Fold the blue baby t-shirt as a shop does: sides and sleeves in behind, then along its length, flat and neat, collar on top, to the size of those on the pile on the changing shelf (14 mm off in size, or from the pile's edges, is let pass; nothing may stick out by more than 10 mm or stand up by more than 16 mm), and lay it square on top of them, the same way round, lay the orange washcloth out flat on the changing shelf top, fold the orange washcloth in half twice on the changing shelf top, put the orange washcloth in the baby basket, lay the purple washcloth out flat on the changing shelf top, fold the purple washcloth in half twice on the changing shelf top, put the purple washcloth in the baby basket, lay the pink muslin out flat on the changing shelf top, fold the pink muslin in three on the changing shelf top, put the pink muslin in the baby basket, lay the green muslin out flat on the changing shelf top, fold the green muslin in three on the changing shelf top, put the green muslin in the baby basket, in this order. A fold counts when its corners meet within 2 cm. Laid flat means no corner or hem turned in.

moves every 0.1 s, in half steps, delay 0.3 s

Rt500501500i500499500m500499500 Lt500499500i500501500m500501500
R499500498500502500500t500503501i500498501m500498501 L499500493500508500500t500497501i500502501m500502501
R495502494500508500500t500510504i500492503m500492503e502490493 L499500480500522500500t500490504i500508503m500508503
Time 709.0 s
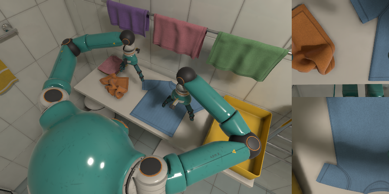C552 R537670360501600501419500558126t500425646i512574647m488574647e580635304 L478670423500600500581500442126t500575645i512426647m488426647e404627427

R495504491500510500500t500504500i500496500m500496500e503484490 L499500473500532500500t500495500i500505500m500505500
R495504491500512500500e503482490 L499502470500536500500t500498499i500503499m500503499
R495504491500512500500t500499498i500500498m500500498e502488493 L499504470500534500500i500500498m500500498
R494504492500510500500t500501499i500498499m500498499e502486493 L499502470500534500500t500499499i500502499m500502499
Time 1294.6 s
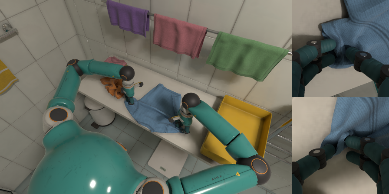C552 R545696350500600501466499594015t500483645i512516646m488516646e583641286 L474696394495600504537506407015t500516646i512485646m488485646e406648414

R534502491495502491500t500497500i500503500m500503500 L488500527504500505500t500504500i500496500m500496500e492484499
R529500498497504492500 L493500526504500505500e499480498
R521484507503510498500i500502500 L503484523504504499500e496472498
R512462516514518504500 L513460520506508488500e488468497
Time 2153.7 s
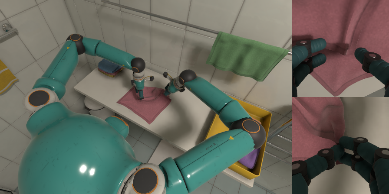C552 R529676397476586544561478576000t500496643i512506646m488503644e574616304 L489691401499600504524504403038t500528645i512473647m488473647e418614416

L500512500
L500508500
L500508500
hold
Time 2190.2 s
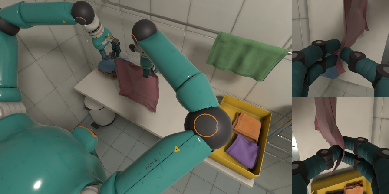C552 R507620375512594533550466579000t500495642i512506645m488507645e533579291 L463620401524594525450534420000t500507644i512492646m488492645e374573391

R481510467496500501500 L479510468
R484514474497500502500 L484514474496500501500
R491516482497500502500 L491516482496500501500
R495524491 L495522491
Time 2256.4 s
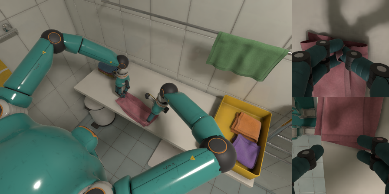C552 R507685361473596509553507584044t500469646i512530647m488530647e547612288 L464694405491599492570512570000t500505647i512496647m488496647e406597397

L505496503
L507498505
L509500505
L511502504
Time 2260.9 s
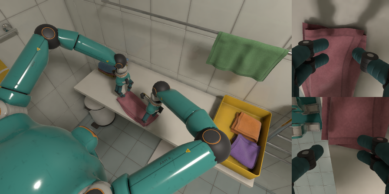C552 R501687360481598499562512577046t500468646i512531647m488531647e542609297 L465689402498600498571503570035t500527645i512475646m488475646e403590395

R500522500493504501500 L498518494492500506500
R502522499 L500520500495500504500
R500520500497500502500t500499500i500501500m500501500e498508507 L500522500497500502500i500499500m500499500
R498516501497500502500e495506507 L501518502497500502500
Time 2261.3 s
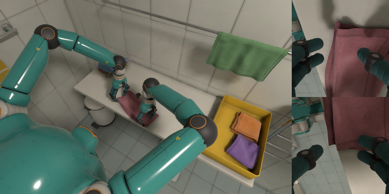C552 R498691360488599488570516569046t500468646i512531647m488531647e538611304 L460690397489599489570516569046t500532645i512469646m488469647e405593396

R500510503497500502500e498508504 L501512502498500504500
R501506502498500504500e498506501 L501506502498500504500
R502510499 L499510498
R501504502497500502500 L501504502497500502500
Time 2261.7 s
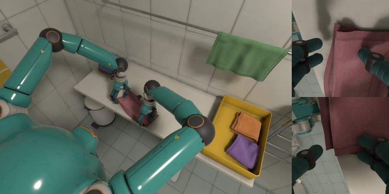C552 R498695360486598486570520568047t500467646i512531647m488532647e537612305 L460694397486598486570520569047t500533645i512468646m488468647e407596396

R500504500497500502500
hold
L500502500498500501500
hold
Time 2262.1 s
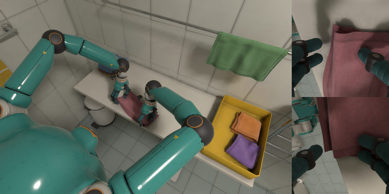C552 R499696360484597484570522568047t500467646i512532647m488532647e537613306 L461695397484598485569522569048t500533645i512468646m488468647e408597396

Ri500501499 Lt500501500
hold
R499502496498498501500 L495500494500498500500
R498502494498494501500m500501500 L493500488500496500500t500501501
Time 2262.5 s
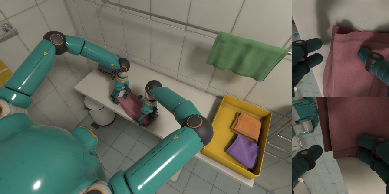C552 R499696360484597484570523568047t500467646i512532647m488532647e537614306 L461696397483597484569523568047t500532645i512468646m488468647e408598396

R498502491 L492502486500494500500t500501501
R498502491500494500500i500500501 L490502485
R498502491500494500500 L490502485498496501500
R498502491500494500500 L490502485498494501500
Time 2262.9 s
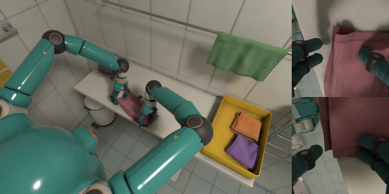C552 R498696359484597483568523570048t500467646i512532646m488531646e537614306 L460696395484597483568523570048t500533645i512468646m488468647e407597396

R499502493 L490502485498494501500
R498502494498496501500 L490502485500494500500
R498502491498494501500m500501501 L490502485500496500500t500499500
R498502491500494500500 L492502486498496501500
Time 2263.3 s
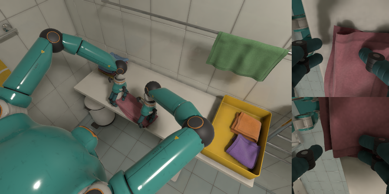C552 R498696357485597483565523572048t500467646i512532647m488532646e538613305 L458696392485597483565523573049t500534646i512468646m488468647e405595396

R498502491500494500500m500501501 L492502486498494501500
R498502491500494500500i500499500 L493502485498494501500
R498502491498494501500 L492502483500496500500
R498502494498494501500 L490502485500494500500
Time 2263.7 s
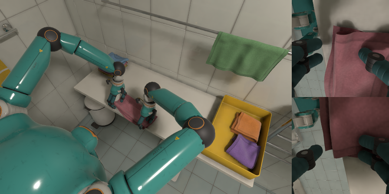C552 R498696356485597482563523575048t500467646i512532647m488532647e538613304 L456696389485597482562523575048t500533646i512468646m488468647e404594396

R498504494 L492502486498494501500
R497504492500496500500m500501500 L492502486498496501500
R498502491500494500500 L493502485498496501500
R498502491498494501500 L492502486500494500500
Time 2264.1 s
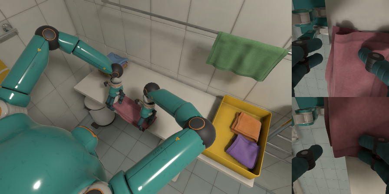C552 R497696355486597482559523577048t500467646i512532647m488532647e538613304 L454696386486597482559523578048t500533646i512468646m488468647e403592396

R498502491498494501500 L490502485500494500500
R497502492500494500500 L493502485498496501500
R497502492500494500500 L493502485498496501500t500500499
R499502493 L493502485498494501500
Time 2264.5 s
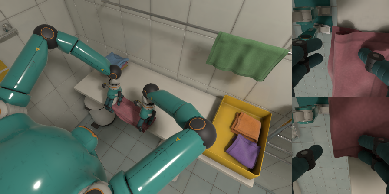C552 R497696353486597481556523580048t500467646i512532647m488532647e538613303 L452696383487597481556523580048t500533646i512468646m488468647e402591396

R498502491498496501500 L492502483500494500500
R498502491500494500500 L493500485500496500500
L495500491t500500501
hold
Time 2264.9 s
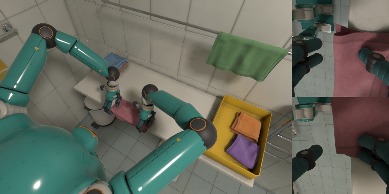C552 R496696352487597481554523581048t500467646i512532647m488532647e539613303 L451696380487597480553523582048t500533645i512468646m488468647e402590396

hold
R500502500
Ri500501500
hold
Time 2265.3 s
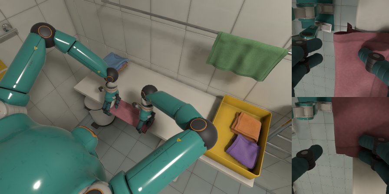C552 R496696351488597481552523583048t500467646i512532647m488532647e539613303 L450696378488597481552523582048t500533645i512468646m488468647e402589395

hold
hold
hold
hold
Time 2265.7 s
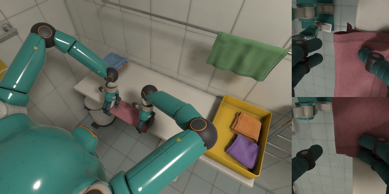C552 R496696351488597481552523583048t500467646i512532647m488532647e539613303 L450696378488597481552523582048t500533646i512468646m488468647e402589395

Rm500500501
Rt500499500i500501500m500501501 Lt500501500
R501504502502500499500 L501502502502498499500
R504504505503500498500t500498500i500502500m500503500 L502502503503498498500i500499500m500499500
R504504505503500498500i500503500m500504500 L504502505505500496500t500502500e505490493
R502504506505500496500t500498500i500504500m500506500 L502502506
R503504508506500498500i500504500m500506500 L504502505504500499500
R505504506506500498500t500498500i500505500m500506500 L501502504506500498500
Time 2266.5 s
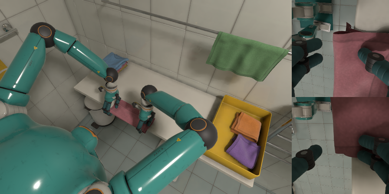C552 R497696352489598482552521583049t500466645i512532646m488531647e539613303 L451696379489598482551521583048t500533645i512468646m488468647e402588395

R504504505m500506500 L502502503
R504504505505500496500t500498500i500505500m500506501 L504502505505500496500t500502500i500499500m500499500
R503504508505500496500m500506501 L504502505505500496500
R502504506504500499500 L504502505503500498500e495502504
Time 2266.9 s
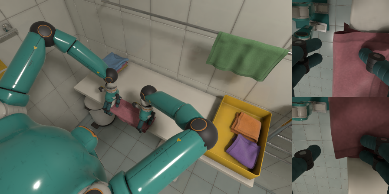C552 R497696353491599486552517584054t500464645i512535646m488535646e539612302 L451696380491599486552517584049t500534645i512467646m488467647e403587394

R501504504 L502502503502500499500e494504505
Lt500500501e497502502
R501504502500500500500i500501501m500504501 L500500500
Ri500499501
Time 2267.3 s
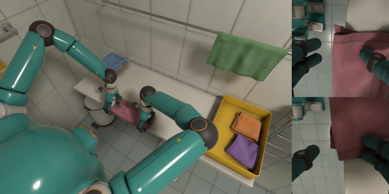C552 R498697354493599489552513584058t500463645i512538646m488537646e539612302 L452697381493599488552514584051t500535645i512467646m488467647e402587394

Ri500498501
Ri500498500m500502501 Lt500500499
hold
hold
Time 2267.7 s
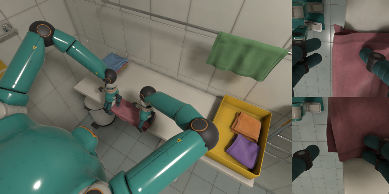C552 R498696354493599490552512584058t500463645i512538647m488538647e539612302 L452696381493599489553513584051t500535646i512467646m488467647e402587394

Ri500499500 Lt500499500
hold
Ri500499500
Rm500502500
Ri500499500
hold
R499504498500500500500t500499500i500501500m500503501 L500502500502500499500t500502500i500498500m500498500
R498508494509500493500 L498506497512500493500e501490494
R495514491520500487500t500497500i500502500m500504501 L495510494524500486500t500504500i500497500m500497500e504478486
R495516491526502484500t500498500m500505500 L495512491529500482500t500504501i500498500m500498500e512472480
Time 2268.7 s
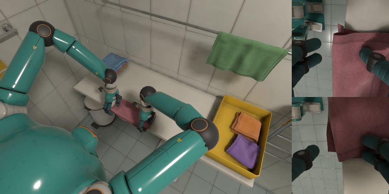C552 R498697354494599490552512584057t500463645i512537647m488537646e539612302 L452697381493599489552513584051t500534645i512467646m488467647e402586394

R498516491526502484500t500497500i500503500m500506500 L497512492529500482500t500505501i500498500m500498500e521476478
R498516494526500484500 L498512494529500482500m500498500e518492488
R499516496526500484500t500501500i500499500m500501500 L498512497528500483500t500501500i500500501m500501500e510512503
R500514497524500486500t500505500i500496500m500496500 L500510500528500483500t500495499i500503500m500504500e501532517
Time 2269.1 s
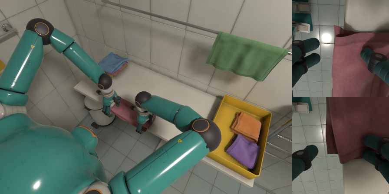C552 R497698353504600505553493584062t500460645i512539647m488539647e540609300 L451699380504600506553493585056t500537645i512464646m488464646e405581390

R501514502524500486500t500503500i500497500m500497500e498506504 L502510503528500483500t500497500m500503500e497544525
R502512503523500487500t500502500i500496500m500495500 L505510503528500483500t500497500e503546523
R502510503521500488500t500504499m500497500 L505506503523498484500t500493499i500505499m500505499e505544516
R504506505t500503500i500497500m500497500 L504504505513498490500t500499500i500501500m500501500
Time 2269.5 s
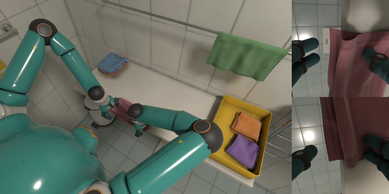C552 R497700353514596522551473582062t500461645i512539646m488541646e541610299 L451701380515596524551472581057t500538645i512464647m488465646e406584391

R502502506t500505500i500495500m500495500 L505498506503500498500t500496500i500503500m500504500
R503498508497502502500 L503498508i500502501
R502496506495500504500t500504500i500496500m500495500 L503496508497500502500t500495500i500504500m500504500
R502496506495500504500t500504500i500496500m500495500 L503496508495500504500t500496500i500504500m500504500
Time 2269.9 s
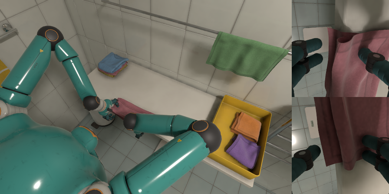C552 R498702354522591536548458577054t500465645i512535646m488537646e540611300 L452702381524589539547454576048t500533645i512468646m488468646e406592395

R502496506494500502500t500504500i500496500m500495500 L504494505495500504500t500496500i500505500m500504500
R504496505488500507500i500496500m500496500 L501494504488500507500t500496500i500504500m500504500e481494505
R502494503483500511500t500502500i500496500m500496500 L501494504482500512500i500502500m500501500e470496511
R502494503479500512500m500496500 L502494506477500513500t500493498i500505499m500505499
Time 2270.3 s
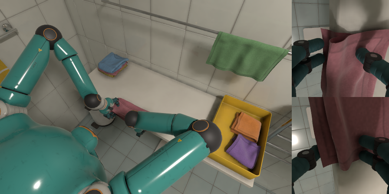C552 R499701355521592534549460578045t500470645i512531646m488532646e540610300 L453701382523590537548456576040t500529645i512471646m488472646e405591395

R504494505477500513500t500505499i500497500 L504492505476500514500t500488497i500509498m500509498
R501494504478500515500t500512497i500492499m500492499 L502494503476500514500t500488497i500510498m500510498
R502496503478500515500t500516495i500489497m500489497 L502494503476500514500t500491497i500508498m500508498
R502496503479500512500t500513496i500489497m500489497 L504494505478500515500t500495499i500506499m500506499
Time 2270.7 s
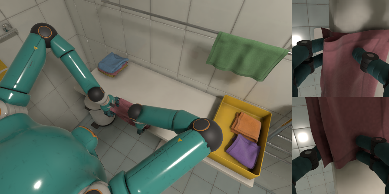C552 R499699356514597521551475582038t500473645i512527646m488528646e540607300 L453699383515596524551472582028t500522644i512477646m488477646e400588396

R501496504482500512500t500508498i500492498m500491498 L504496505480500513500i500503500m500503500
R500496503t500504500i500495500m500494500 L501496502t500500501
R500496500500500500500t500503500i500496500m500496500 L500496500499500498500t500499501i500502501m500502501
R500496500505500496500t500503500i500496500m500496500 L499496498505500496500t500497500i500503500m500504500
